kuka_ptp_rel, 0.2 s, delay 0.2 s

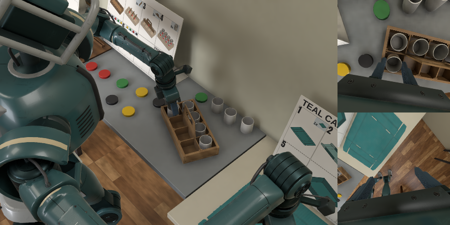R joints 95 55 -75 84 -89 108 -150, 500 -344 343, 0 0 -100, 0 -100 0, 110. L joints 20 62 -44 121 47 -81 62, 372 299 61, 19 5 -98, 24 -97 0, 41. Torso joints 441. Base. Camera 269 -727 1124, 6 68 -73, 100 -8 1

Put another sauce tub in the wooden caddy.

R: PTP_REL {A1 0.00, A2 -0.07, A3 -0.02, A4 -0.08, A5 -0.02, A6 0.00, A7 -0.01}
L: PTP_REL {A1 -0.29, A2 -0.29, A3 -0.26, A4 -0.53, A5 -0.48, A6 0.50, A7 -0.11}
L: GRIP(37.9)
